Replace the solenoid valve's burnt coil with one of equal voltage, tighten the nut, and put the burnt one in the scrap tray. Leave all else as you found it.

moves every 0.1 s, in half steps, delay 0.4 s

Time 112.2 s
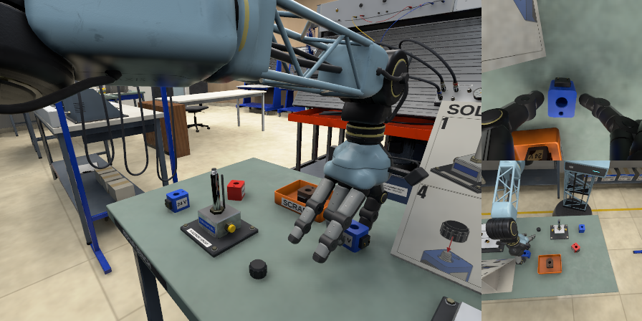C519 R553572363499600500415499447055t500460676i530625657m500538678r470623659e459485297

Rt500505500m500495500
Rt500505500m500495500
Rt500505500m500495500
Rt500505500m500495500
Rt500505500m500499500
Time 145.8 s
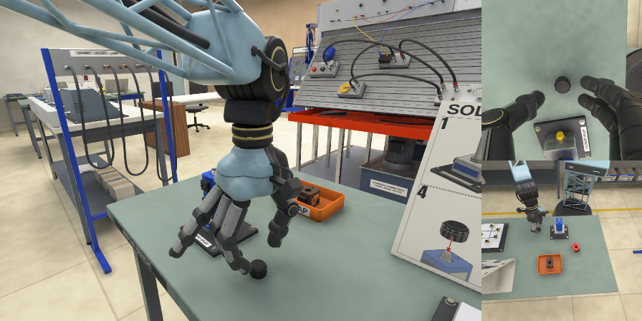C519 R504567347499600500411499455051t500462676i530536678m500536678r470625657e439466257

R501520498
R499514498t500497501r500502499e503514497
R498506499
hold
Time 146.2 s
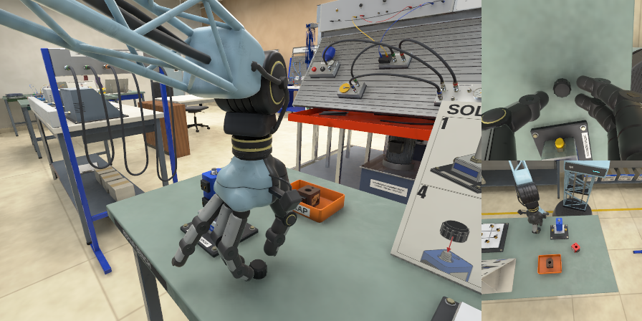C519 R504571347499600500411499455040t500467675i530530677m500531677r470622659e440468257

hold
Rt500502500i500499500m500499500
Rt500505500i500495500m500496500
R500500500
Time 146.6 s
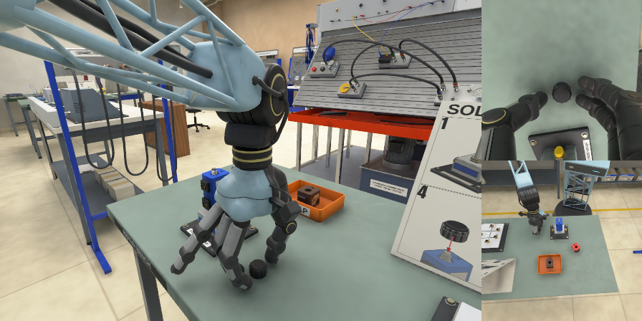C519 R504575347499600500411499455043t500466676i530532678m500532678r470625657e441470257

Rt500505500i500495500m500496500
Rt500505500i500495500m500496500
Rt500505500i500495500m500496500
Rt500505500i500495500m500496500
Rt500505500i500495500m500496500
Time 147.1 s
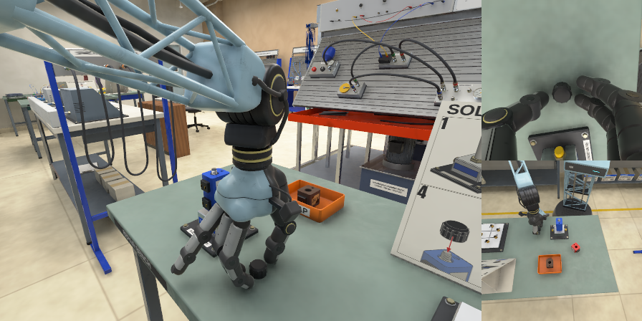C519 R504575347499600500411499455038t500469676i530529678m500529678r470624657e441470257

Rt500505500i500495500m500496500
Rt500505500i500495500m500496500
Rt500499500i500495500m500501500
Rt500499500i500495500m500501500
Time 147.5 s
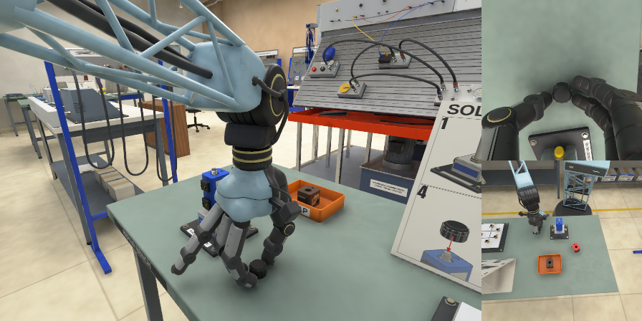C519 R504575347499600500411499455028t500474676i530524678m500525678r470624657e441470257

Ri500495500
Rt500506498i500497499m500496499
Rt500518493i500489495m500486496r500496503
Rt500529487i500481491m500478492r500493506
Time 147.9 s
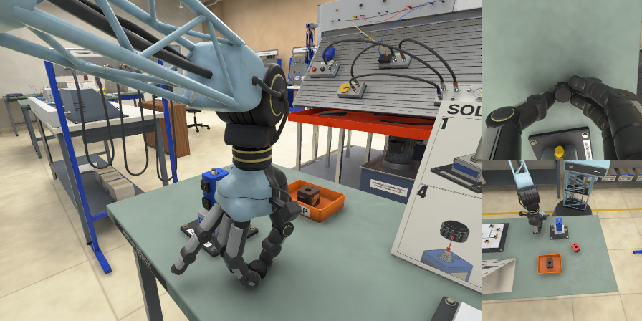C519 R504575347499600500411499455023t500477676i530518678m500523678r470624657e441470257

Rt500530485i500478489m500476490r500493506
Rt500524489i500481492m500479492r500492506
Rt500519492i500485494m500482494r500492506
Rr500492506
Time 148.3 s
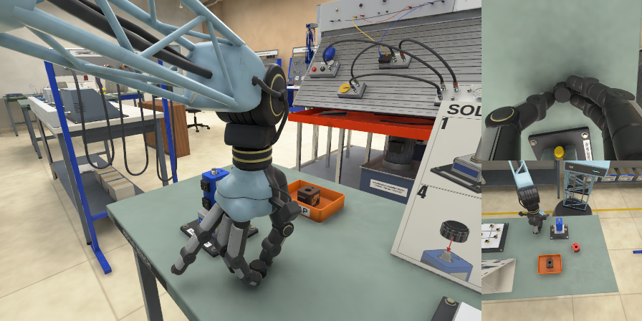C519 R504575347499600500411499455020t500478675i530515678m500522678r470623658e441470257

Rr500492505
R500498500m500481493r500492505
R500492500
R500484500r500493504
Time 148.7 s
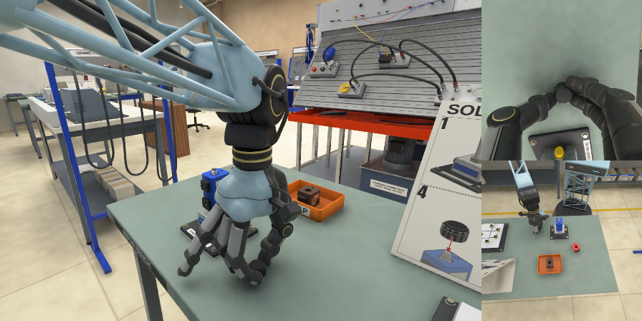C519 R504575347499600500411499455018t500481674i530514677m500522678r470614666e441470257

R498472499
R498462499
R501448498r500497501e492476500
R502436501499500502500e491474502
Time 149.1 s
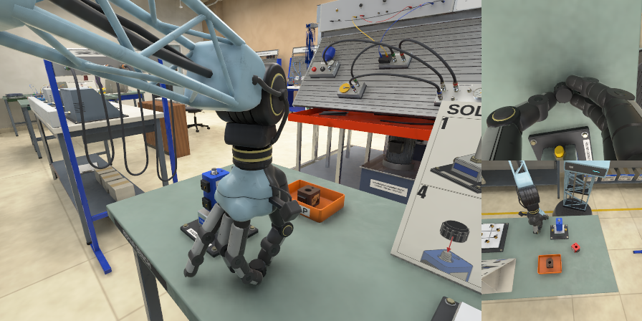C519 R504574347499600500411499455018t500481675i530515677m500522678r470605671e441470257

R500426500499500504500r500498501e490466506
R500418500t500522490i500482492m500478491r500496501e488460507
R500412500497500503500t500525489i500480491m500476490e487458509
R499412502t500527487i500478490m500474489e489460511
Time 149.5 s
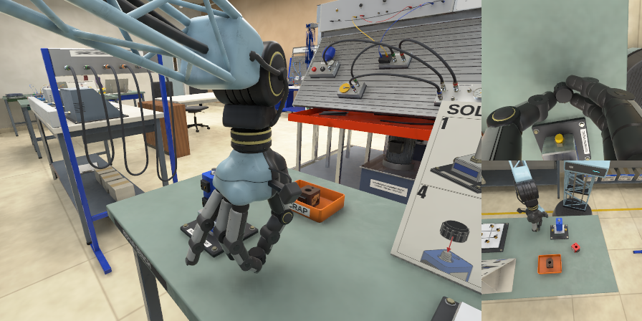C519 R504566347499600500411499455018t500481675i530515677m500522678r470599675e439465256

R494416513499500504500e490460516
R487422526499500504500e494464521
R475444549e504470532
R463468569497500503500e512478542
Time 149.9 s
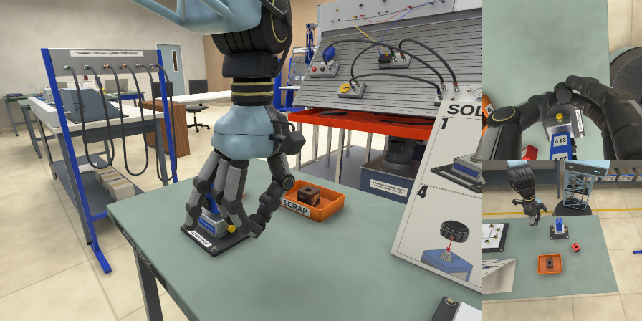C519 R504549346498600499411497455018t500481674i530514677m500522678r470595676e436457257

R456486579t500525489i500480491m500475490r500500501e517486546
R457492577499500504500t500520492i500484493m500479492r500499501
R458494572t500523490i500482492m500477491
R460496566499500504500t500526488i500480491m500475490r500499500
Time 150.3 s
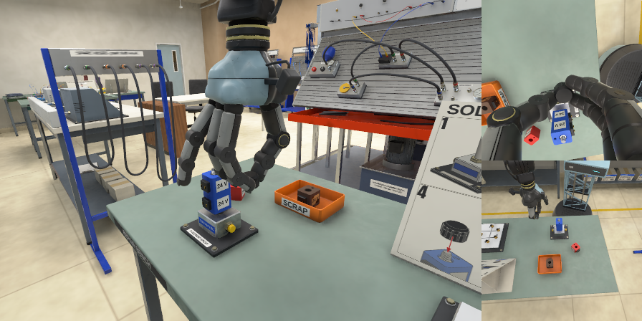C519 R501534352496600498411495455018t500481674i530514677m500522678r470594676e435450261

R461500560e515498537
R470504552t500522490i500482492m500478491
R480514536499500502500t500518492i500486494m500481492
R489520520
